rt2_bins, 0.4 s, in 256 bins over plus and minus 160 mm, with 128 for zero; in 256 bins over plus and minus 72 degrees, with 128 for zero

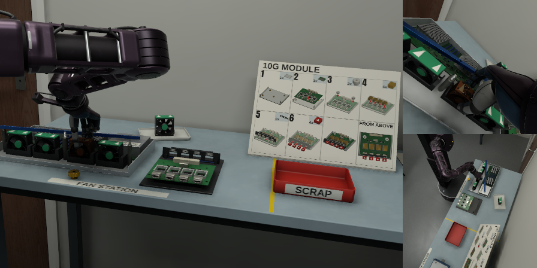R 482 -155 63, 0 0 -100, 100 -1 0, 43, tips 12 11 105, 20 67 105, 5 68 105, -8 34 55, -18 32 50. Base. Camera -511 -631 447, 94 15 -31, 17 -98 5

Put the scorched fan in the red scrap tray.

0 128 128 128 128 128 128 164 128 135 128 128 121 128 128 122 128 128 128 128 128 128 128 128 128 128
